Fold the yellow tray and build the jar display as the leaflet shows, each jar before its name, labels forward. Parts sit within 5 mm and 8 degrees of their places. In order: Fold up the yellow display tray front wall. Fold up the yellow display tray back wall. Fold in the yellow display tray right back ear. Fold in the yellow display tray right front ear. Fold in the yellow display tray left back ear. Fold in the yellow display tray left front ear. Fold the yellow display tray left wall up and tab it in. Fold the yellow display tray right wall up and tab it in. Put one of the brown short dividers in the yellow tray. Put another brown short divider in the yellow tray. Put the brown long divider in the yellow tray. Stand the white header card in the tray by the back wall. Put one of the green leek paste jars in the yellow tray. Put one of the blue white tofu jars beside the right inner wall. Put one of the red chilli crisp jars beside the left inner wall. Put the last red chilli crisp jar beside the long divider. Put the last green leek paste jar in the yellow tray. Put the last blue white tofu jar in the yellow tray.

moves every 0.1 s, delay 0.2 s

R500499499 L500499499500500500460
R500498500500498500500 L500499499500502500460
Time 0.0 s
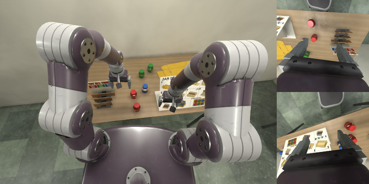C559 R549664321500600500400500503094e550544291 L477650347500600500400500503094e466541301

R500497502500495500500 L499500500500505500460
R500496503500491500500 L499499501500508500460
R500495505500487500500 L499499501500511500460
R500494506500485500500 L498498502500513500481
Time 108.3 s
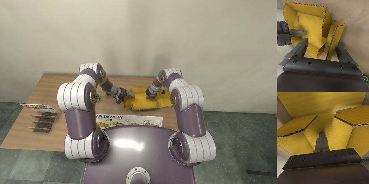C559 R524726366475597499509501400000e543610334 L485711358555583505417555492094e454598330

L492502499500500494500
L494504500500500494500
L499507500500500495500
L504508500501500496500
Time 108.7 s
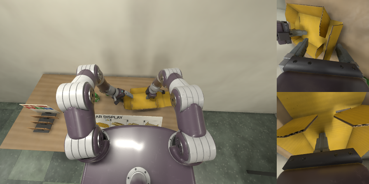C559 R524726366475597498509501400000e543610334 L482712357561579505421561493094e449601330

L508506500501500497500
R499508499 L510502501500500499500
L510497501
L509492502
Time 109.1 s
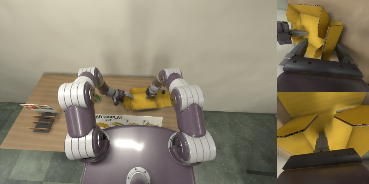C559 R524726366475597498509501400000e543610333 L485714357564577505424564493094e450605330

L509490502
L510491502
L511492501
L512493501
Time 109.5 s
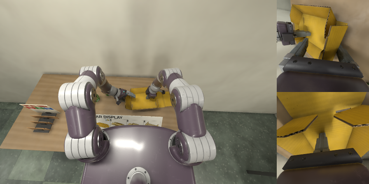C559 R524726366475597499509501400000e542610333 L488711358564577506423564493094e453602330

L512495501
L512496500
L512497500
L512499501
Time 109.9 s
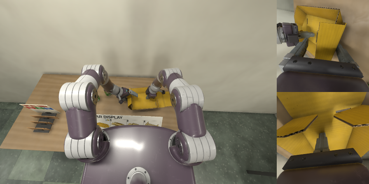C559 R524726366475597499509501400000e542610333 L493708358564577506423564493094e456599330

L510500501
L508500501
L507500501
L505500501
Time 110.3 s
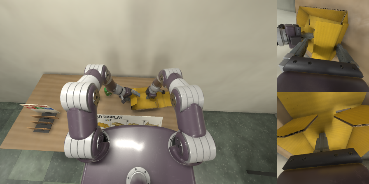C559 R524726366475597499509501400000e542610333 L497708358564577506423564493094e459599330

L503500501
hold
hold
hold
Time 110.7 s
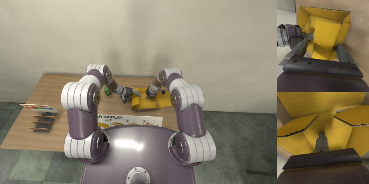C559 R524726366475597499509501400000e543610333 L499708358563577505423564493094e460599330

hold
L500498501501500492500
L498495500502500486500
L496495500502500483500
L496495500501500484500
L498497500501500489500
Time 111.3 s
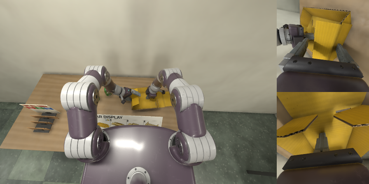C559 R524726366475597499509501400000e543610333 L498707358572569507432573494094e454604330

hold
hold
hold
L496508500500500500497e495505509
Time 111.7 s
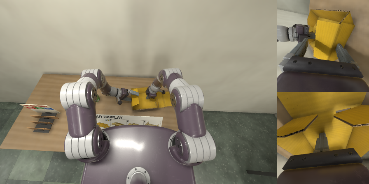C559 R524726366475597499509501400000e543610333 L497706358580559507441581495094e451607330

L491514499
R499509499 L493512499500500499497e493509507
L498505499500499501500
L501501500499499507497
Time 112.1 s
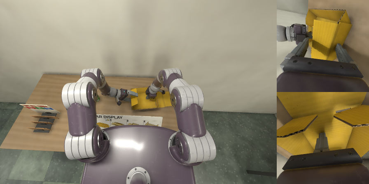C559 R524726366475597499509501400000e543610333 L494709358580559507441581495088e449610333

R499508499 L503501500498500513500
L504502501498501516497
L503503501498500518500
L502503501498500519497
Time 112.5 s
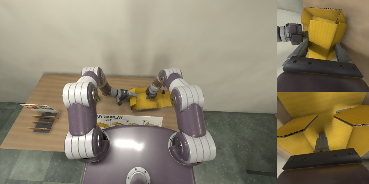C559 R524726366475597499509501400000e543610333 L494710358572569506431572493082e454604333

L501503501498500519500
L501502501498500518497
L501502500498500518500
L501503500498500519497
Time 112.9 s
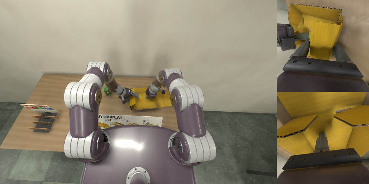C559 R524726366475597499509501400000e542610333 L495712358551586504414551492077e464596333

L501504501498500519500
L501504501498500519497
L500503502499500518500
L500501502500500511497
